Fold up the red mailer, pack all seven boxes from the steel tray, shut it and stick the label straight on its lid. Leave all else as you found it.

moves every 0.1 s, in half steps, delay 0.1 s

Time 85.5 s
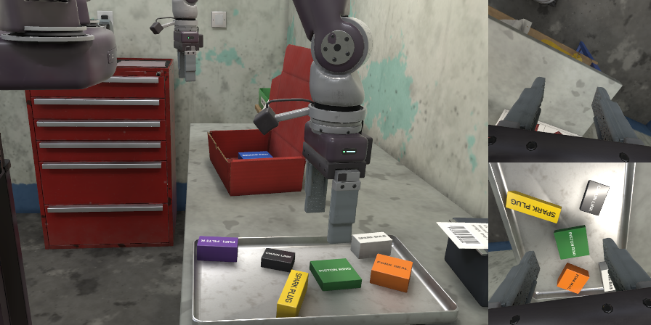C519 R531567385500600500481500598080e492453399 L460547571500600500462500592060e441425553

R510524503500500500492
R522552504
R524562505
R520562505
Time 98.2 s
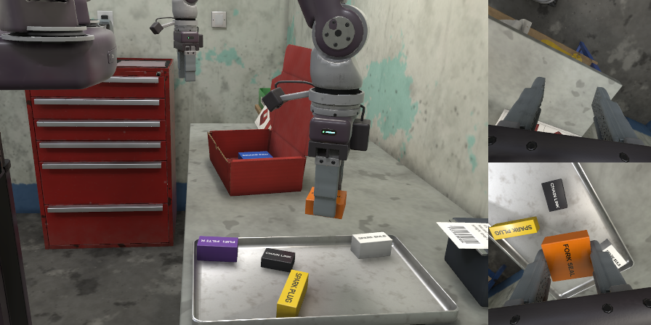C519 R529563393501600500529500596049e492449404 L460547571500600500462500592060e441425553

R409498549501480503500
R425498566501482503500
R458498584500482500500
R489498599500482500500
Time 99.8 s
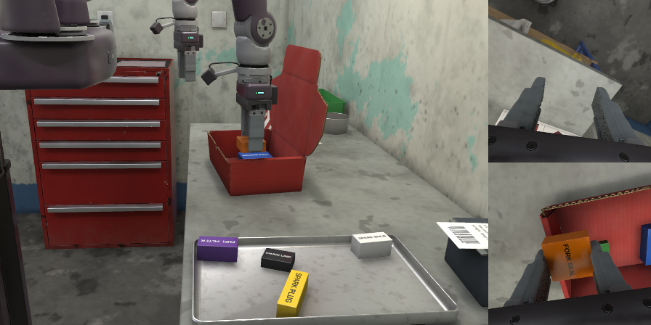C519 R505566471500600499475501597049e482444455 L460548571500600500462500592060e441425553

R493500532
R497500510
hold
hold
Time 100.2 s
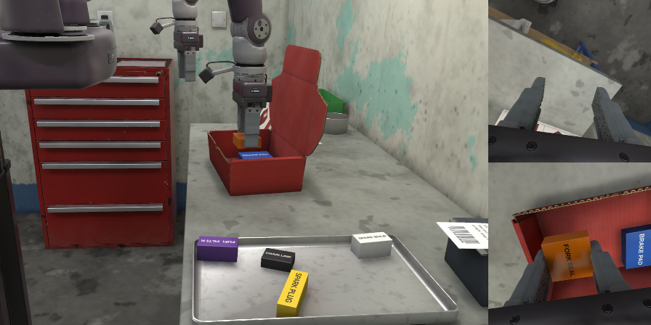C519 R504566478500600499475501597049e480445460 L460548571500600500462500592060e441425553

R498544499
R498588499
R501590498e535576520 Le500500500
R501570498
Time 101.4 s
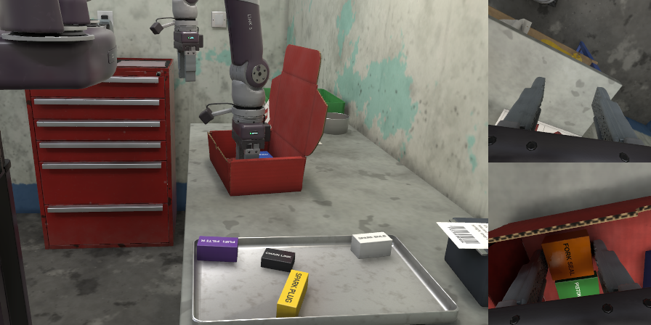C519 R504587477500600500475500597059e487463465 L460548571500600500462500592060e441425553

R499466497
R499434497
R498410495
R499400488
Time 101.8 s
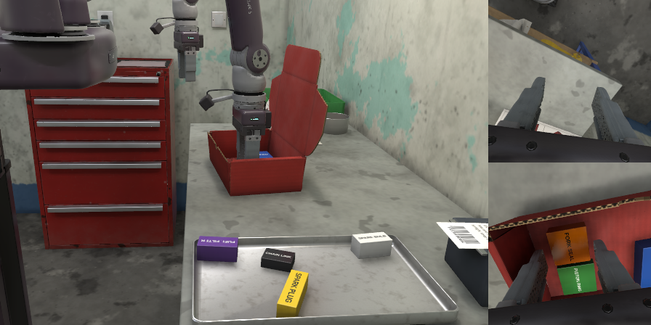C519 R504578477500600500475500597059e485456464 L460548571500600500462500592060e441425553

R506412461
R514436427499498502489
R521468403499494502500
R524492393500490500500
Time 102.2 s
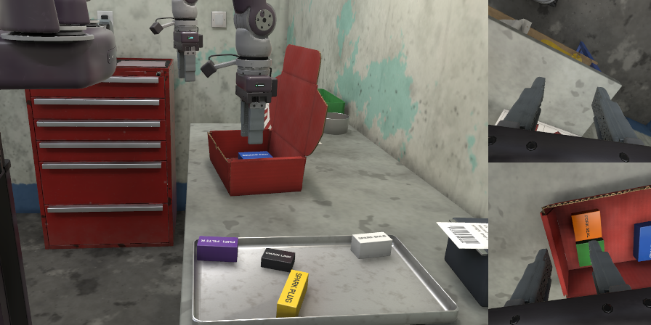C519 R507561467500600501474500597048e481441454 L459548571500600500462500592060e441425553

R523504391498480499500
R519504389497472501500
R513504388497470501500
R507504387498470499500
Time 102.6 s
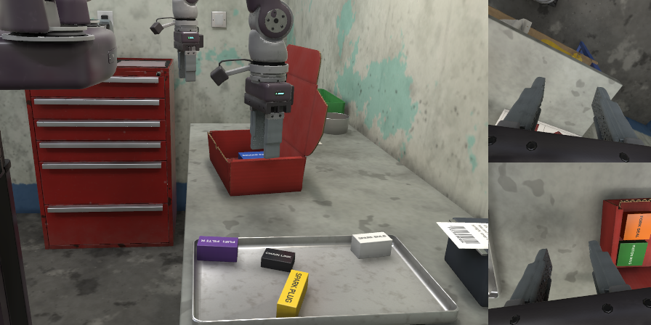C519 R512562444500600501458499591048e486439439 L460548571500600500462500592060e441425553

R496502386498468499500
R487500386498468499500
R480498387498468499500
R477498388497468501500
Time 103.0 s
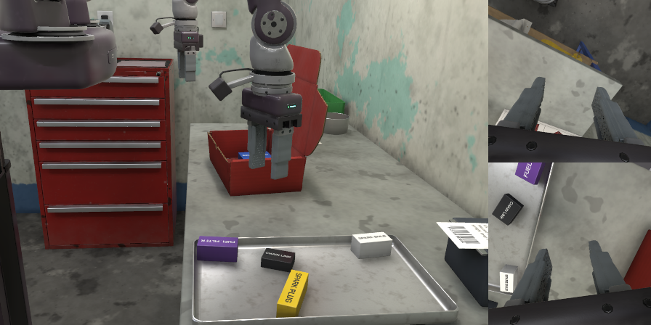C519 R512562419500600502438499578048e487439422 L460548571500600500462500592060e441425553

R483502389496470500500
R492506389496470498500
R504508388497468501500
R515512389497468501500
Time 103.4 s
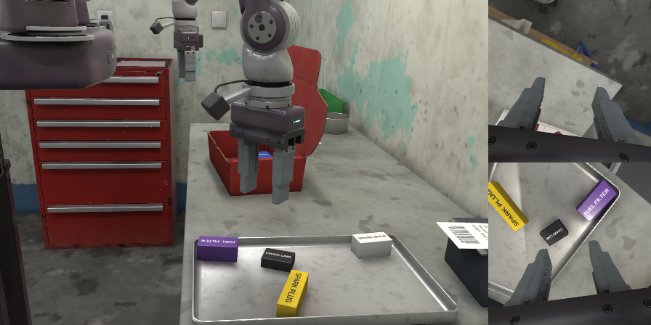C519 R510563395501600501421500562048e485440405 L460548571500600500462500592060e441425553

R523514391498470499500
R526514394498470499500
R521512412497468501500
R515508434496470500500
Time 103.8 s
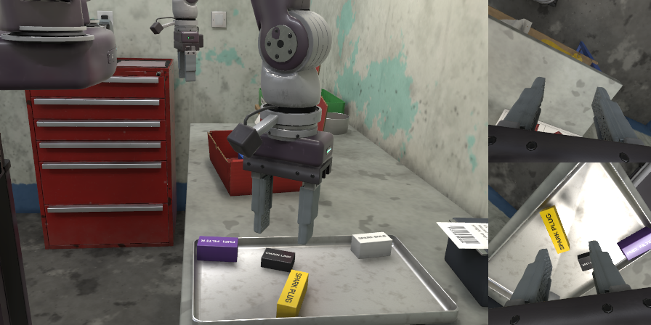C519 R516566373500600501409499541048e485448391 L460547571500600500462500592060e441425553

R507504463496482498500
hold
hold
hold
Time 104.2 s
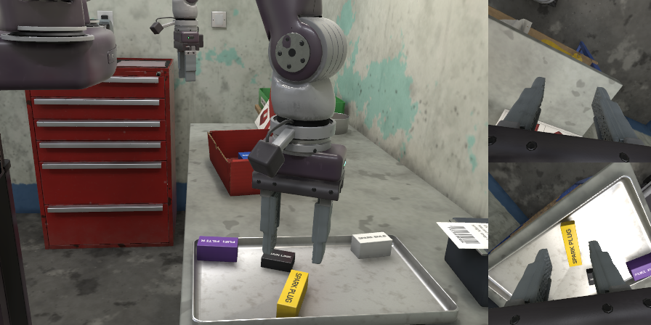C519 R518568366500600500405500531048e485452386 L460547571500600500462500592060e441425553

R497498501500500500500
hold
R502520510500500500492
R509560527
R509582531
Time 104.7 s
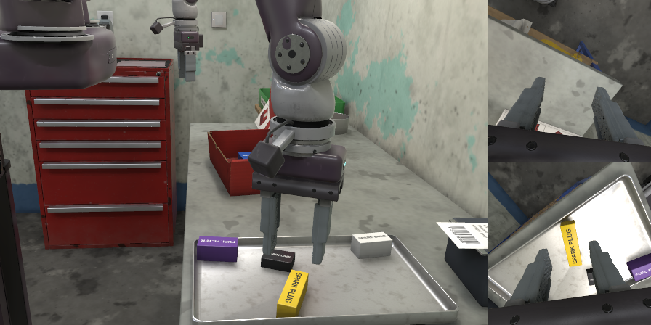C519 R518569367500600500405500531040e486453386 L460547571500600500462500592060e441425553

R505576518
R500554504
R497530501
R496512500
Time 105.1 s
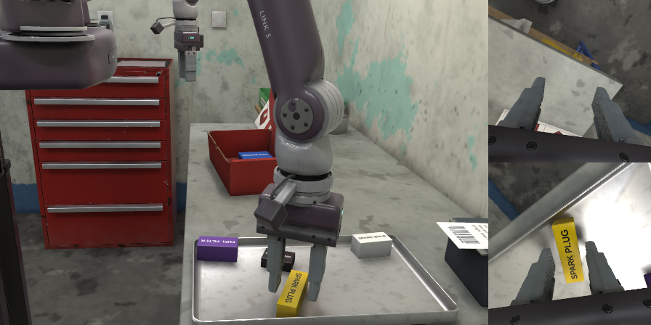C519 R520585371499600500405499531040e491466387 L460548571500600500462500592060e441425553

hold
R497500501
R499500502500498500460
hold
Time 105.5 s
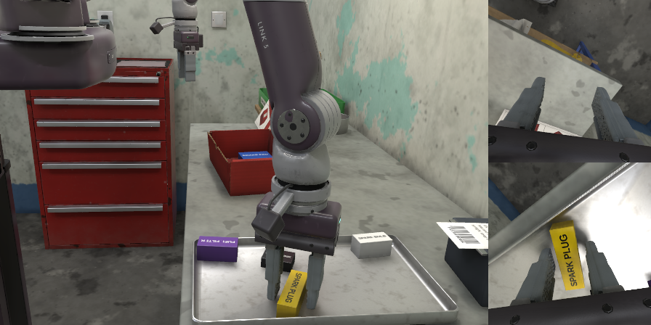C519 R519587371500600500405500531040e491467387 L460547571500600500462500592060e441425553

hold
hold
R498490499
R497456501
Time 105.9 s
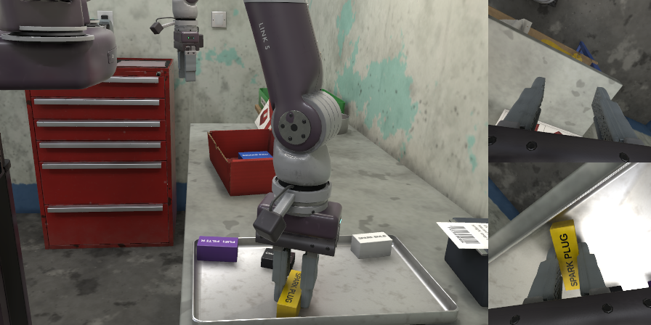C519 R520587371500600500405500530023e491468387 L460547571500600500462500592060e441425553

R495422506
R486410529
R479418547
R484450537
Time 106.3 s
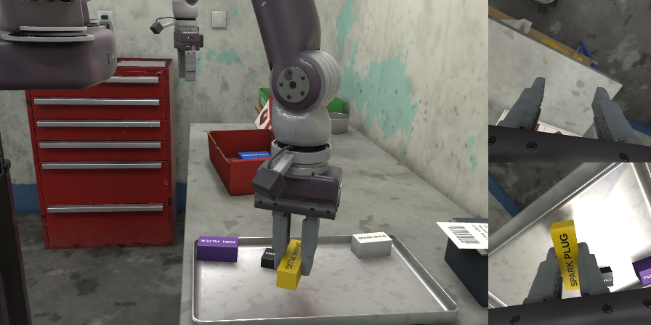C519 R518574374501600500405501530023e488455390 L460547571500600500462500592060e441425553

R493482514
hold
hold
R487486527500512500500
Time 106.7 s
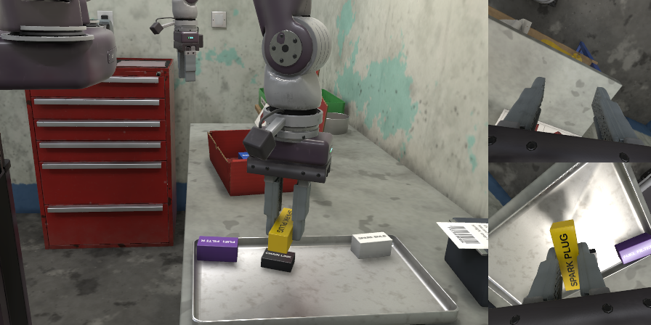C519 R517568378500600500405500530023e486449393 L460548571500600500462500592060e441425553

R476474557500524500500
R469474581501528498500
R468482596501528498500
R485490602500526500500
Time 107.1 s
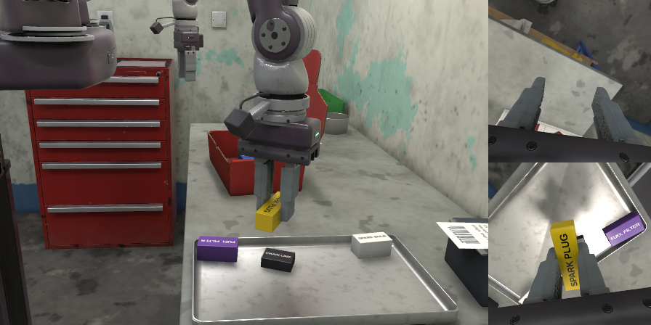C519 R512564389500600500410500544023e485443399 L460547571500600500462500592060e441425553

R505496603502526501500
R518498603502528501500
R525498604503528499500
R525498604503526499500
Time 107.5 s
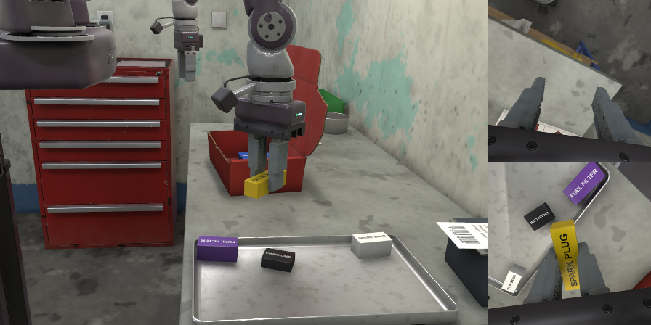C519 R512563411500600499421501561023e487440415 L460548571500600500462500592060e441425553

R523498603503526499500
R516500604503528499500
R506500606503528499500
R494502606503526499500
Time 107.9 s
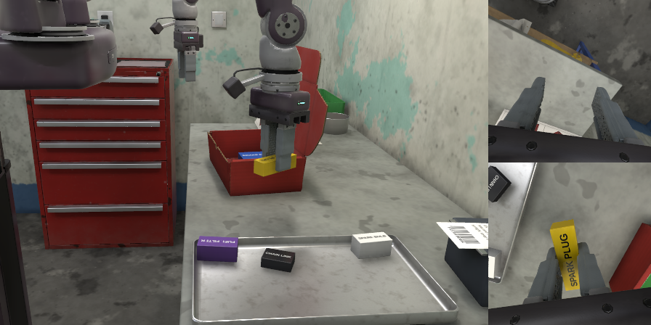C519 R516563434500600499436501576023e488442431 L460548571500600500462500592060e441425553

R483502606503526499500
R478504603503528499500
R476504602503528499500
R475504604503528499500
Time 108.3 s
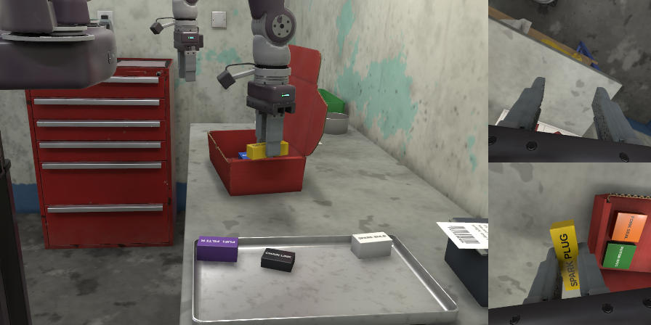C519 R513564457500600499453501588023e486443446 L460548571500600500462500592060e441425553

R475504604502526501500
R475502604504522502500
R475502599504518500500
R479502583503510499500
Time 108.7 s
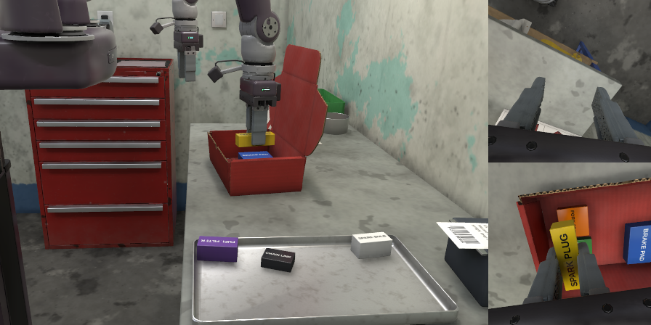C519 R507565480500600499471501596023e481446461 L460548571500600500462500592060e441425553

R485502562
R491500531
R498498508
hold
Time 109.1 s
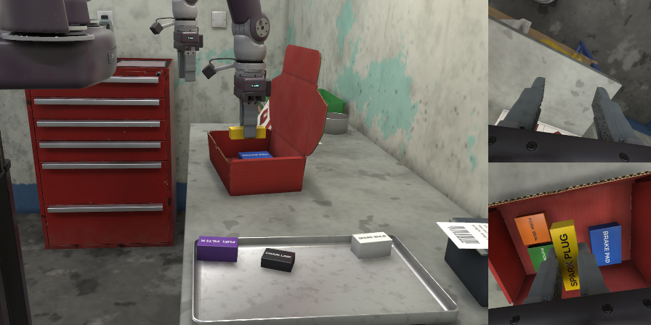C519 R504566493500600499475501597023e477449469 L460548571500600500462500592060e441425553

R499498497
R498506499
R498544499
R498584499
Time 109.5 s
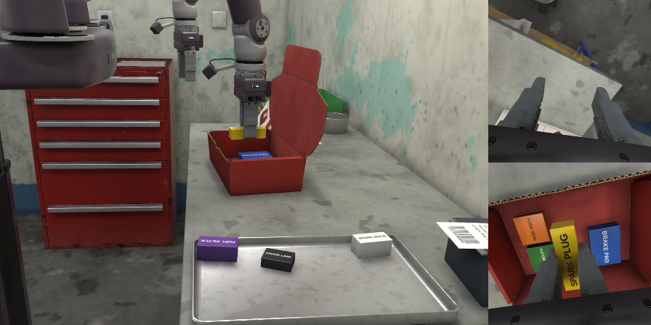C519 R504567493500600500475500597023e477449469 L460548571500600500462500592060e441425553

R499588497
R499570497
R499542497
R497522496
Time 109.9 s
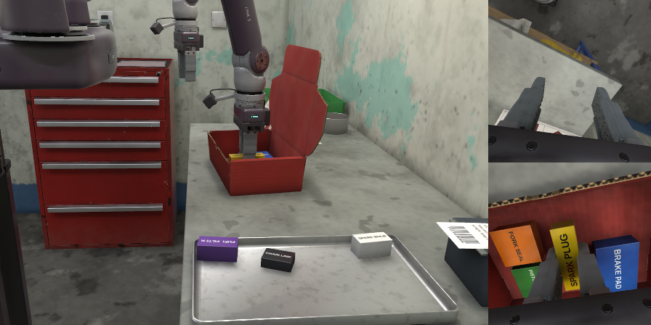C519 R504584494500600499475500597023e481464473 L460548571500600500462500592060e441425553

hold
R498500499500500500514
R500498500500500500510
hold
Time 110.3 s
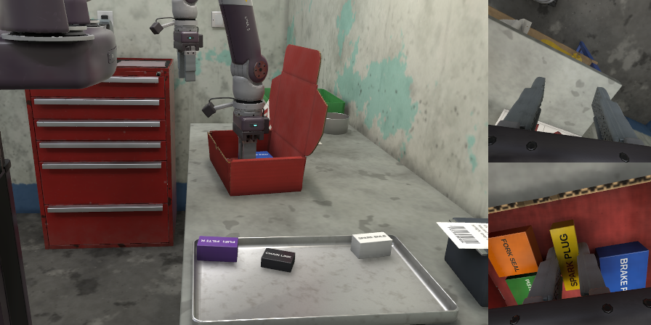C519 R504587493500600500475500597035e482466473 L460548571500600500462500592060e441425553

hold
R499492497
R497466496
R497434496
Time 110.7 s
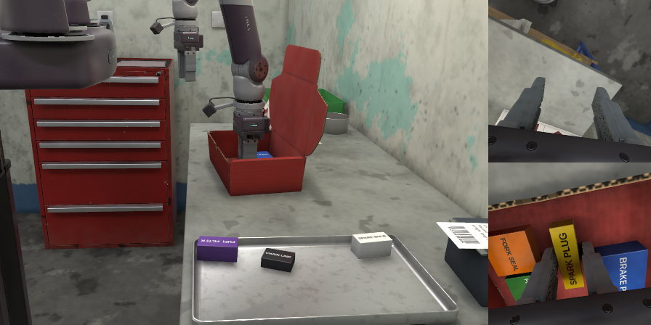C519 R504587494500600500475500597033e482466473 L460548571500600500462500592060e441425553

R498408495
R500400487
R507414459
R513436428499502502523e507440450 Le498500499
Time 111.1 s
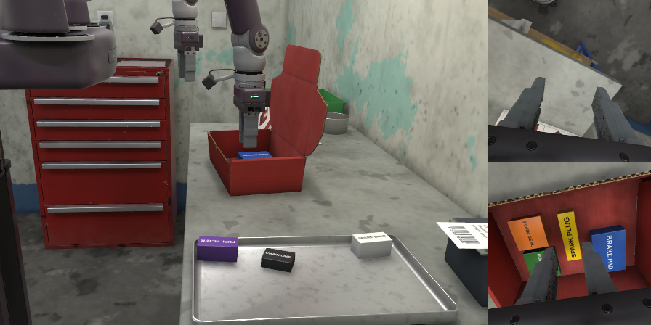C519 R504569493501600500475500597033e478451469 L460548571500600500462500592060e441425553

R520466405499504502500
R524492393499508502500
R524502389498512499500
R522504388498516499500
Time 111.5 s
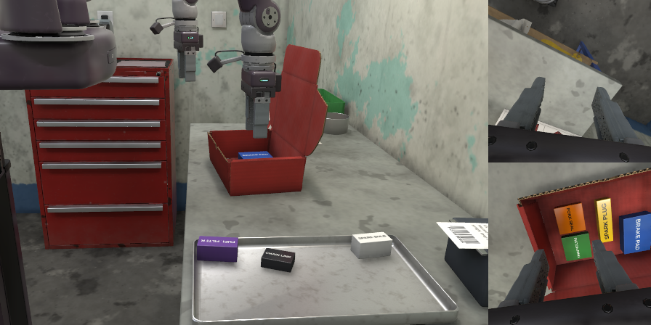C519 R509561474500600501478499598056e481441456 L460548571500600500462500592060e441425553

R521502390498520499500
R522504388497520501500
R517504388497518501500
R511502387498518499500
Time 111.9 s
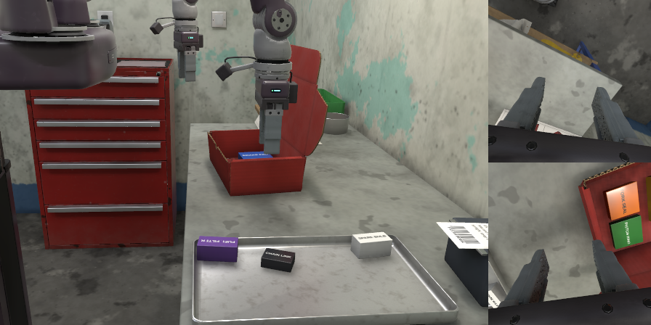C519 R515562451500600501491499600056e487441441 L460548571500600500462500592060e441425553

R498502387498520499500
R484500387498520499500
R475498389498520499500
R467500390497520501500
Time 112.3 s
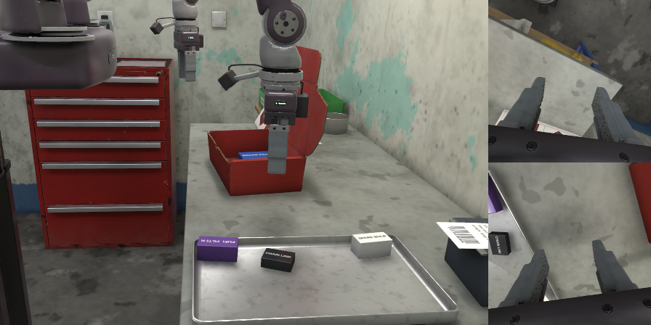C519 R516562427500600501505499600056e488440425 L460548571500600500462500592060e441425553

R466504392497518501500
R471510396498518499500
R483520418498520499500
R493528443499518502500
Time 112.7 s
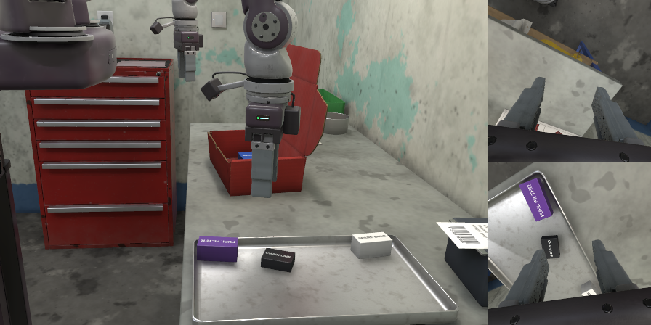C519 R510563403501600501519499598056e486440408 L460548571500600500462500592060e441425553

R497520470499510502500
hold
R498498499498502499500
hold
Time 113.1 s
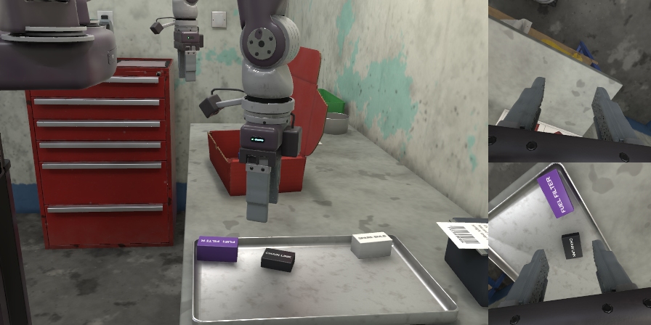C519 R510568396500600501527499596056e487444403 L460547571500600500462500592060e441425553

hold
R514524494500500500492
R528550489
R529562490
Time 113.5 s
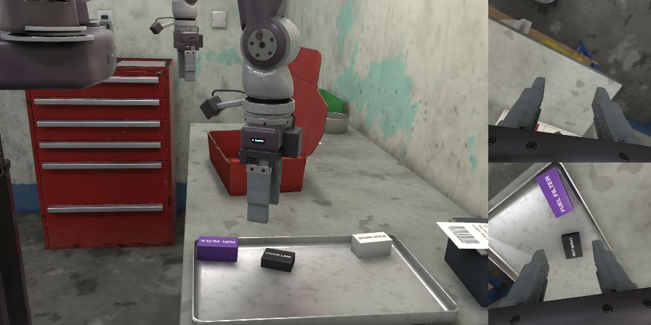C519 R511569395500600500528500596050e488446402 L459547571500600500462500592060e441425553

R524562492
R512552495
R501542498
R498528499
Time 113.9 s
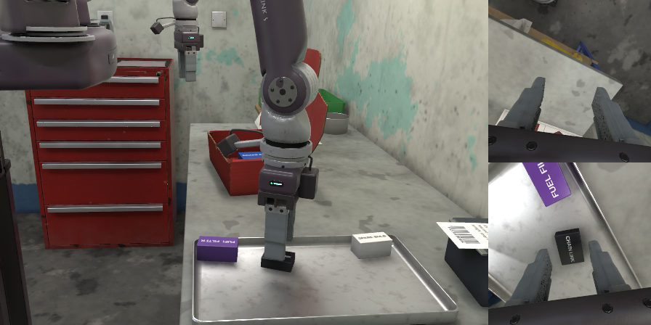C519 R516583394499600501528500596048e494459400 L460548571500600500462500592060e441425553

R498516499
R500508500
hold
R497498501
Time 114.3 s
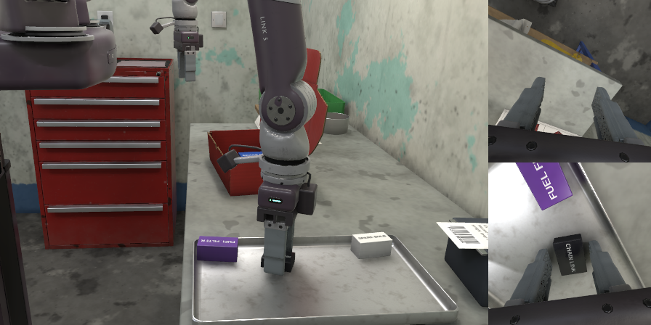C519 R516588394500600501528500596048e495464400 L460547571500600500462500592060e441425553

R497498501498498499460
R498498499500500500460
R497498501500500500460
R498498499500500500490
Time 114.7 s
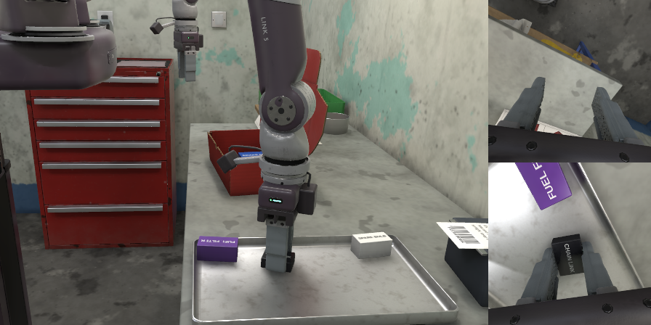C519 R516588394500600500528500596031e495464400 L460548571500600500462500592060e441425553

R498492499500500500490
R497458501500500500490
R491422505
R470410516
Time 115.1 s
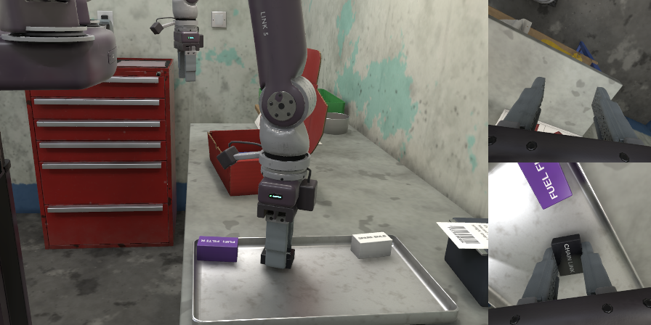C519 R517584394500600500528500596031e494460401 L460548571500600500462500592060e441425553

R454420526
R466452519
R488484507
hold
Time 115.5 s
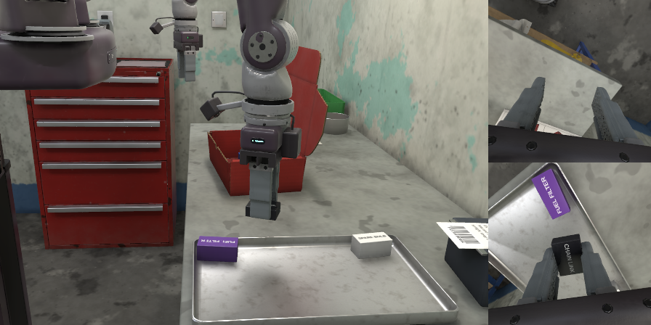C519 R510568397501600500528500596031e487445404 L459548571500600500462500592060e441425553

hold
R493480514500492500500
R489464535501482498500
R501474565500478500500
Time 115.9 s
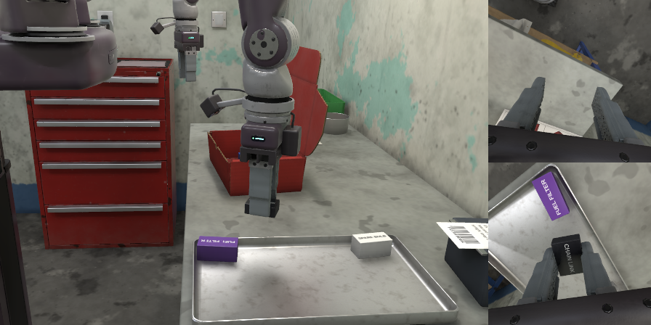C519 R510567399500600500525500597031e486443405 L460548571500600500462500592060e441425553

R515490592500480500500
R522498605500480500500
R521500606502478501500
R514502607503478499500
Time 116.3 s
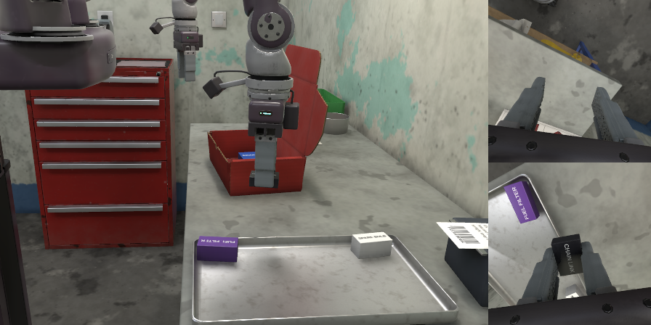C519 R512563417500600499510501600031e487440419 L460548571500600500462500592060e441425553

R506502606503480499500
R497502606503480499500
R487502607503480499500
R481506607502478501500
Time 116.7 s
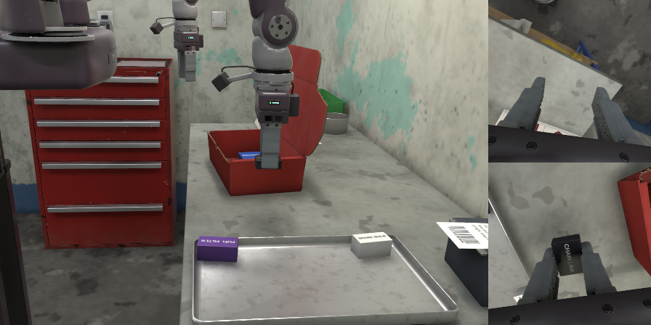C519 R513564440500600499494501600031e487441435 L460548571500600500462500592060e441425553

R477506605502478501500
R475506604503482499500
R474506601504486500500
R478506585
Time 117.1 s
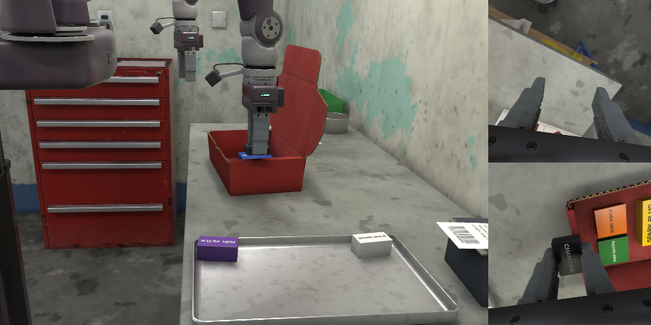C519 R508565463501600499479501598031e483443452 L460548571500600500462500592060e441425553

R483504561502498501500
R491502531
R497500510
hold
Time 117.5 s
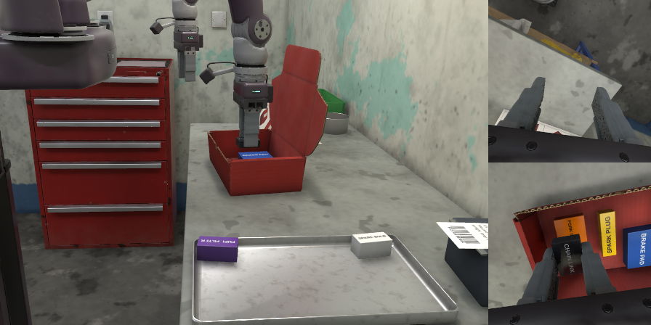C519 R504566477500600499475501597031e480445460 L460548571500600500462500592060e441425553

hold
R499532497
R498564499
R499566497
